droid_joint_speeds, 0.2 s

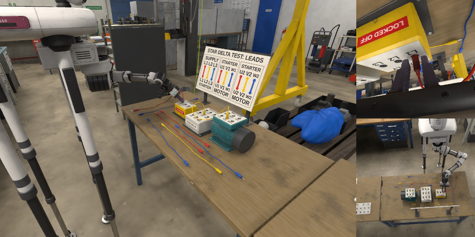R joints -75 78 97 128 -46 -64 -49, 751 42 103, 65 -10 -75, 18 98 2, 21. Torso joints 683. Base. Camera 57 -961 610, 49 73 -47, 83 -56 -1

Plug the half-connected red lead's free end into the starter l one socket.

[-0.05, 0.06, -0.09, 0.11, -0.09, -0.07, -0.01, 0.81, 0.000, 0.000, 0.000, 0.00]
